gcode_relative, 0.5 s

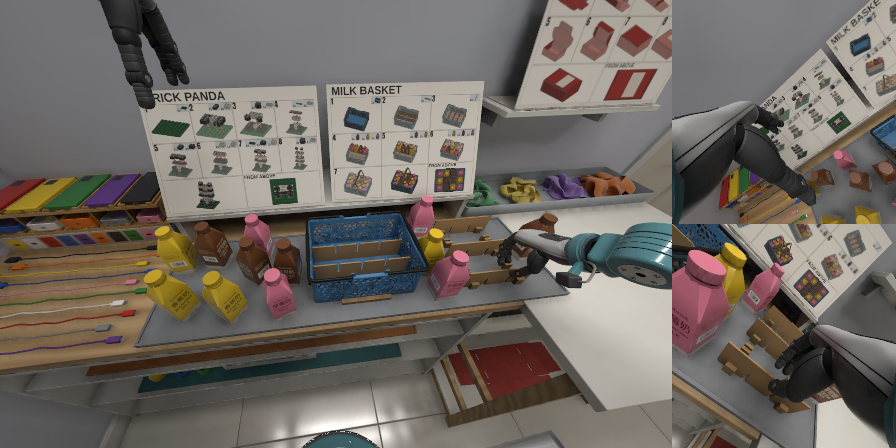R 400 -461 87, 8 0 -100, 100 -6 8, 19, tips 15 30 124, 21 63 125, 4 64 125. L 542 148 442, 0 0 -100, -100 0 0, 96, tips 15 12 123, 21 -106 124, 4 -106 125. Camera 170 -15 514, 71 -13 -69, -18 -98 0

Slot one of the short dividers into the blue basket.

T1 G91 G1 X1.9 Y0.7 Z-18.6 A0.0 B0.0 C0.0 S18.8
